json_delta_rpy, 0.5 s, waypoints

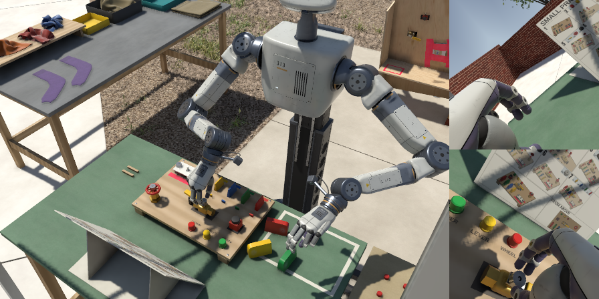R 549 -103 948, 0 -1 -100, 100 -8 0, 21, tips 14 29 123, 24 65 126, 6 65 125, -10 43 56, -22 42 51. L 590 275 1007, 48 -12 -87, -84 21 -50, 41, tips 15 -19 124, 24 -75 126, 7 -74 125, -10 -40 66, -22 -39 60. Base. Camera 1295 532 2013, -61 -44 -65, -57 82 -3

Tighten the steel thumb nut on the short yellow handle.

{"right": {"position": {"x": 1.1, "y": -1.6, "z": 0.0}, "rotation": {"roll": 0.3, "pitch": 0.2, "yaw": 60.5}, "grip": 0.25, "thumb": {"thumb_x": 1.0, "thumb_y": -1.5, "thumb_z": 1.0}, "index": {"index_x": -0.1, "index_y": 0.9, "index_z": 0.0}, "middle": {"middle_x": 0.0, "middle_y": 1.6, "middle_z": 1.0}, "ring": {"ring_x": 0.1, "ring_y": -2.7, "ring_z": 7.8}, "little": {"little_x": 0.3, "little_y": -1.5, "little_z": 6.2}}, "left": {"position": {"x": 0.3, "y": 0.3, "z": -0.4}, "rotation": {"roll": 0.3, "pitch": 0.0, "yaw": -0.4}, "thumb": {"thumb_x": 0.1, "thumb_y": 0.3, "thumb_z": 0.0}, "ring": {"ring_x": -0.1, "ring_y": -0.1, "ring_z": -0.3}, "little": {"little_x": 0.3, "little_y": 0.0, "little_z": 0.0}}, "base": {"forward": 0.0, "left": -0.1, "turn_left": 0.0}}
